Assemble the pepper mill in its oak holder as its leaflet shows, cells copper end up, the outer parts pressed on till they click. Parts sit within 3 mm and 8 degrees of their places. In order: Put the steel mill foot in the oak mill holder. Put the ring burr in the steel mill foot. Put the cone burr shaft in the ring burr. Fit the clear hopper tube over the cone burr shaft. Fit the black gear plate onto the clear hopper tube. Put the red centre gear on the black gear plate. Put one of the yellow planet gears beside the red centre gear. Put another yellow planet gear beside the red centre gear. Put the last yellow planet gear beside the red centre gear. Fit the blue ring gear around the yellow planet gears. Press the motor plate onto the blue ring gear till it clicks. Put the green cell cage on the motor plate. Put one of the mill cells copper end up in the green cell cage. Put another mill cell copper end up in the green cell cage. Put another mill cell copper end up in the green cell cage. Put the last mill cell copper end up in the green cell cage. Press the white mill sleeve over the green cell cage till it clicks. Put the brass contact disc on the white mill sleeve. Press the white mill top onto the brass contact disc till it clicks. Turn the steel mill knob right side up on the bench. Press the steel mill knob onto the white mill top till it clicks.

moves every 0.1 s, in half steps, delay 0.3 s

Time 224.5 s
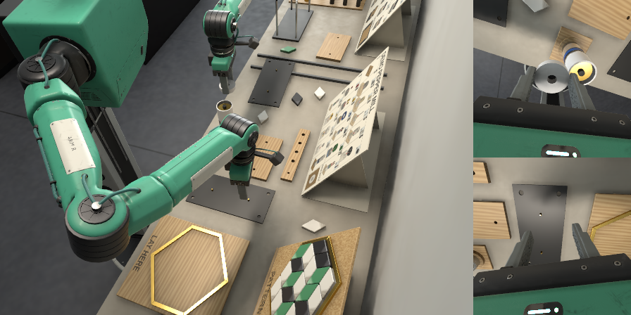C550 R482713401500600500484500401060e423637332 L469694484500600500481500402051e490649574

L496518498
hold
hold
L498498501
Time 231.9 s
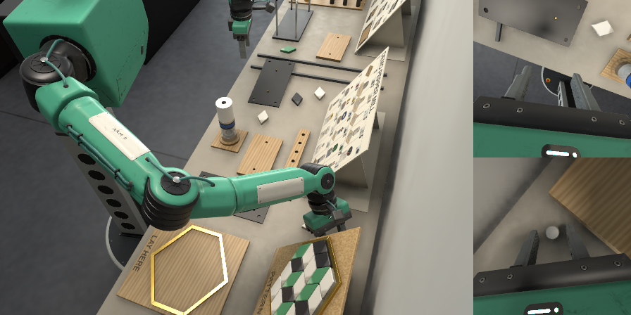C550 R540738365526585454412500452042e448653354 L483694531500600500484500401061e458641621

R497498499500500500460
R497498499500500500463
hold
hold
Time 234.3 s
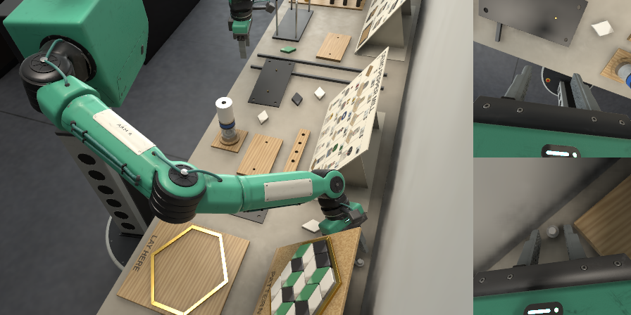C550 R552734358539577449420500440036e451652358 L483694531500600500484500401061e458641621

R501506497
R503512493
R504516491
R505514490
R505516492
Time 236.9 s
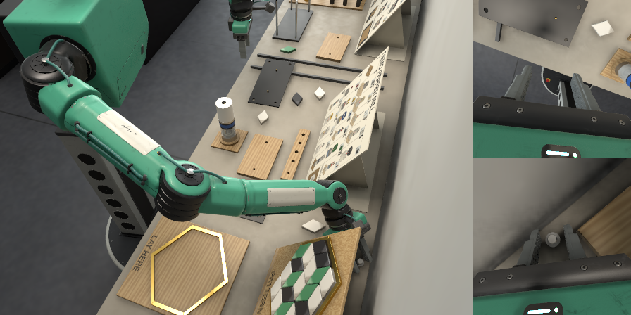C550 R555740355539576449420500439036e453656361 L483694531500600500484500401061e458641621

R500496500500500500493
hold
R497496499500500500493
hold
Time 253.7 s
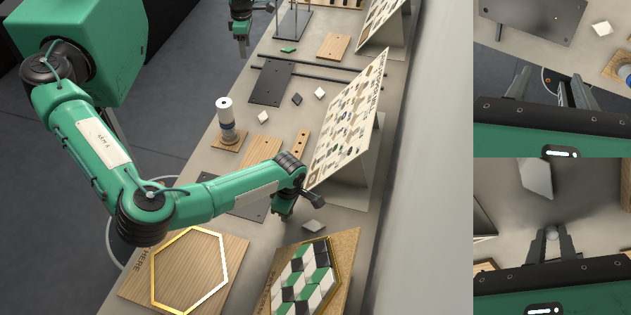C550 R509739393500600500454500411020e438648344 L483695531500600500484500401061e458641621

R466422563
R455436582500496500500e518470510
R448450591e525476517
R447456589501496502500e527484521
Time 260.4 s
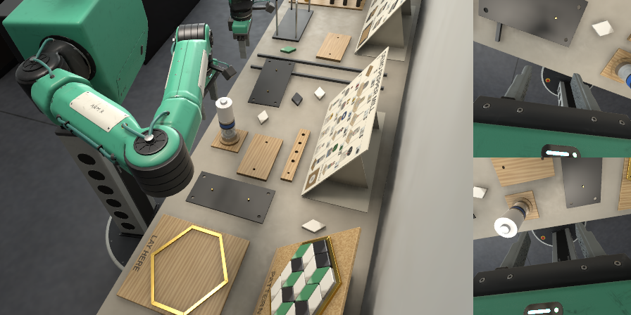C550 R458679446500600500464500407070e451622353 L483694531500600500484500401061e458640621

hold
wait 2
R499498498
hold
hold
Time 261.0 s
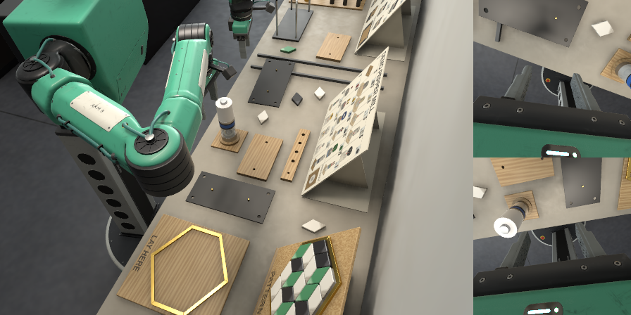C550 R459679446500600500464500407070e451622353 L483695531500600500484500401061e458640621

hold
hold
hold
hold
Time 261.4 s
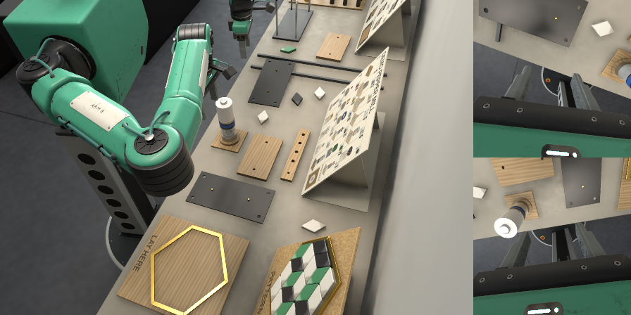C550 R459679446500600500464500407070e451622353 L483695531500600500484500401061e458640621

hold
hold
hold
hold
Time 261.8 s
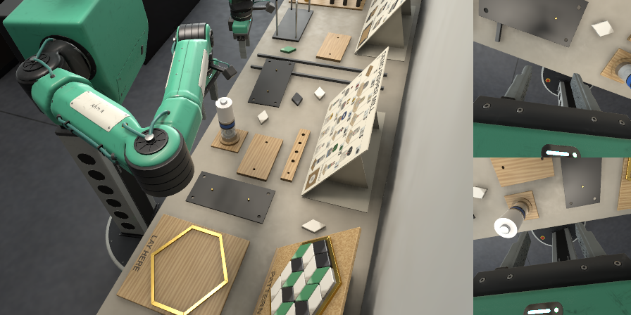C550 R459679446500600500464500407070e451622353 L483695531500600500484500401061e458640621

done
